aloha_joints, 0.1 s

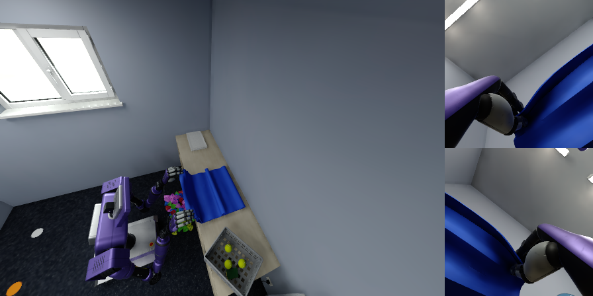R joints 43 14 -28 136 -62 -37 57, 801 -203 991, 99 -1 11, -11 0 99, 4, tips 27 63 219, 37 94 221, 7 92 220, -22 88 213, -48 92 191. L joints 34 -4 -4 139 -5 -18 -1, 801 287 990, 100 -1 9, 9 -1 -100, 4, tips 26 -63 219, 37 -92 221, 7 -94 221, -22 -88 213, -48 -91 192. Torso joints 80. Camera 765 -797 2450, 31 64 -70, 93 -37 8
[0.597, -0.077, -0.073, 2.425, -0.080, -0.318, -0.016, 0.02, 0.026, -0.063, 0.219, 0.037, -0.092, 0.221, 0.007, -0.094, 0.221, -0.022, -0.088, 0.213, -0.048, -0.091, 0.192, 0.748, 0.241, -0.494, 2.375, -1.086, -0.643, 0.989, 0.03, 0.027, 0.063, 0.219, 0.037, 0.094, 0.221, 0.007, 0.092, 0.220, -0.022, 0.088, 0.213, -0.048, 0.092, 0.191, 0.080]

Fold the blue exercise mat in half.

[0.731, -0.037, -0.098, 2.449, -0.166, -0.505, 0.074, 0.00, 0.029, -0.097, 0.207, 0.035, -0.073, 0.213, 0.008, -0.082, 0.216, -0.022, -0.088, 0.213, -0.048, -0.091, 0.192, 0.890, 0.269, -0.511, 2.401, -0.870, -0.777, 0.836, 0.00, 0.029, 0.097, 0.207, 0.035, 0.076, 0.214, 0.007, 0.083, 0.216, -0.022, 0.089, 0.213, -0.048, 0.093, 0.191, 0.080]
